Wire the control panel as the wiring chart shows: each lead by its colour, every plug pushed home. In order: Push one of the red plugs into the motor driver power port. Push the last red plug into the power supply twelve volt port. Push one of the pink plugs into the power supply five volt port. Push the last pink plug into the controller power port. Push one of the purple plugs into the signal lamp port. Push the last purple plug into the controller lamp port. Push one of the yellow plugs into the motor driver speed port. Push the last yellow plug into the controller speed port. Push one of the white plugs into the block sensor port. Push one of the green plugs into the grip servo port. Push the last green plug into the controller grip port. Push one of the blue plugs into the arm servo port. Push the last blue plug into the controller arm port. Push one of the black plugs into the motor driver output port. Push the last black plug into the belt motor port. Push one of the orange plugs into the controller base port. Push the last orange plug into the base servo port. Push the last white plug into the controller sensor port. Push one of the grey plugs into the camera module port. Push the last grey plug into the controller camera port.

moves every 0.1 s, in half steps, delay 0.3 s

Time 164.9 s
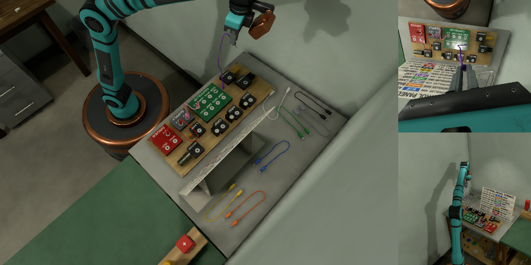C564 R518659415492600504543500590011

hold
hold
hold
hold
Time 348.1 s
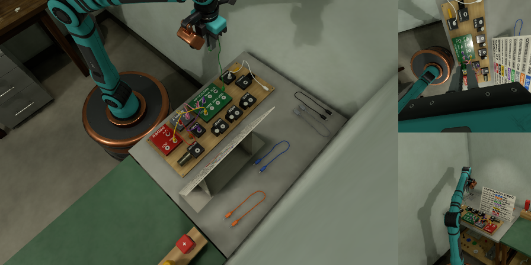C564 R499662412503600503570500429011

hold
hold
hold
hold
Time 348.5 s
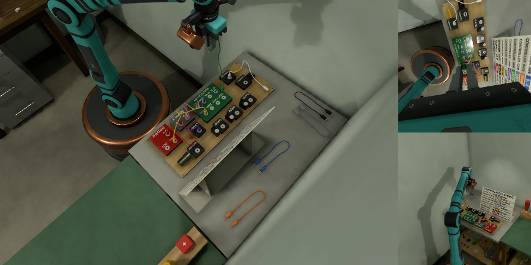C564 R499662412503600503570500429011

hold
R496498501
R493500501
R489502503
R486504503
R483504506
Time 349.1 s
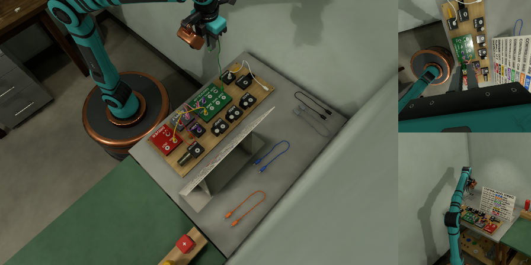C564 R499662412503600503570500429011

R480506506
R480508506
R483510506
R487512504
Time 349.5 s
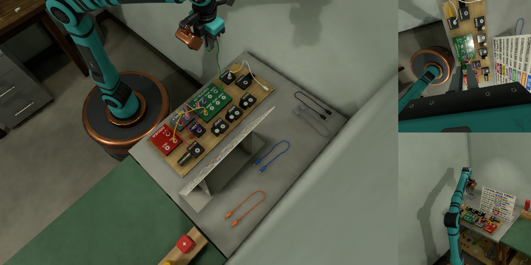C564 R497663413503600503570500429011

R492516503
R496518499
R497518494501500499500
R499516487
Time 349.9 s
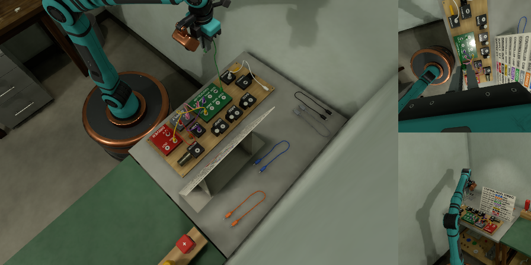C564 R495665414503600503570500429011

R500516480503500497500
R504514470504500496500
R507516465506500494500
R508516460506500494500
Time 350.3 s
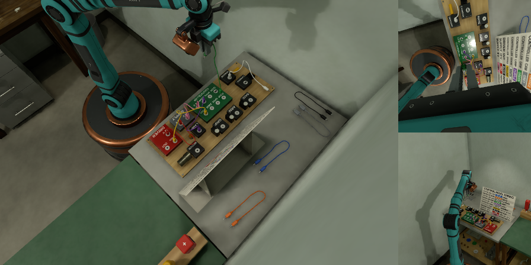C564 R494669413503600503570500429011

R507516459504500493500
R507518459504500493500
R506520458504500493500
R504526459506500494500
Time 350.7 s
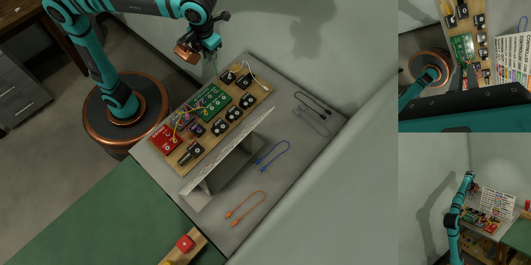C564 R496673406506600507570500429011

R504532459507500493500
R503538460507500493500
R503542460507500490500
R501544462507500490500
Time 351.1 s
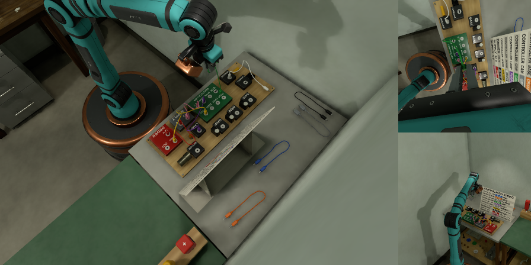C564 R498677399510599510571500429011

R501544462507500490500
R501546462507500493500
R501546462507502493500
R503546463508500492500
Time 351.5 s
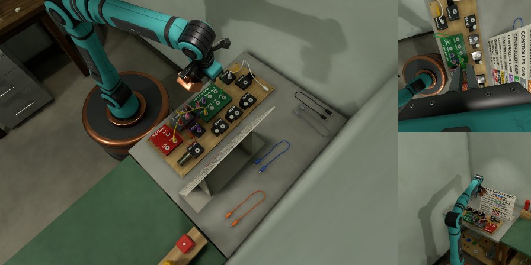C564 R499684392515598514571500429011

R503548466510500490500
R506550469510500487500
R507556473511500489500
R510556476511498486500
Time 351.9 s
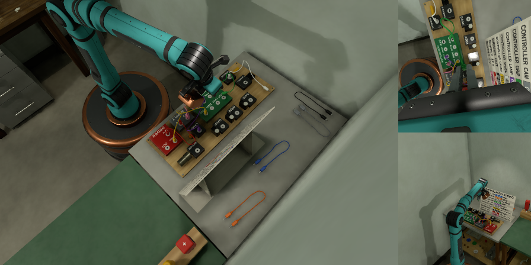C564 R500694384520596520570500429011

R510560479513498487500
R510558482514498486500
R509560486513500487500
R510558490513500487500
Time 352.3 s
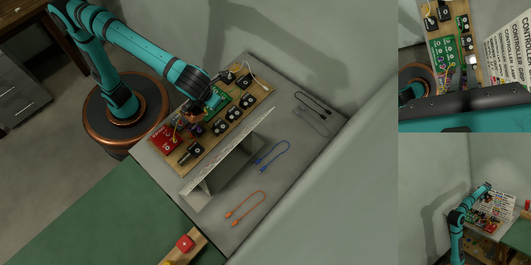C564 R501704379527593527571500430011

R513558496510500487500
R514556500510498487500
R514556503510498487500
R513556504510498490500
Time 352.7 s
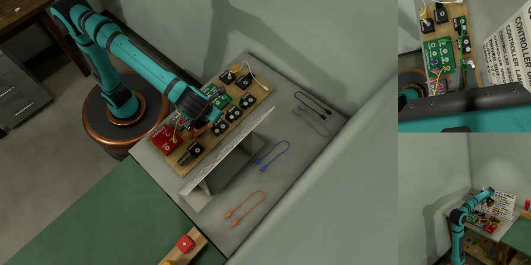C564 R504715376534587535571500430011

R513554505509498492500
R510550504507498493500
R507542504506500495500
R503534503
